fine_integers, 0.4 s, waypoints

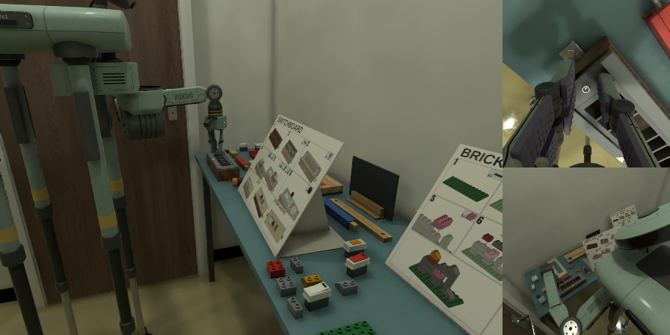R 516 319 830, 0 0 -100, 74 -67 0, 21. Base. Camera 255 -994 1184, 29 90 -32, 95 -31 -1
51587,31907,82958,-28719,-12718,-43,2142,0,0,0

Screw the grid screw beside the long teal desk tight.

51085,32081,82667,-21255,-23127,-14,1330,1,-13,0
